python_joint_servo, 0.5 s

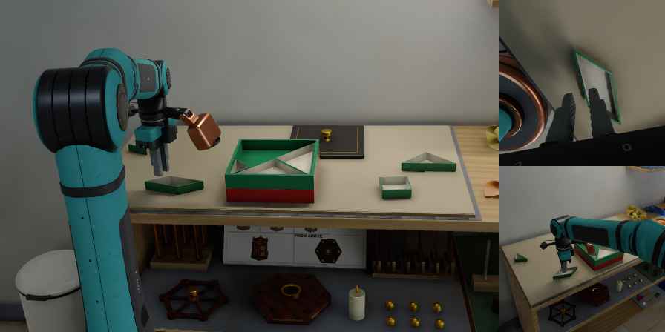R joints -25 -3 112 0 71 114, 560 233 879, 0 0 -100, 100 2 0, 18. Camera -607 -612 1556, 80 42 -43, 43 -90 -6
arm.servo_j([-0.437, -0.051, 1.946, -0.001, 1.246, 1.993])
arm.gripper.move(0.018)

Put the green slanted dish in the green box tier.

arm.servo_j([-0.436, -0.047, 1.960, 0.001, 1.229, 1.982])
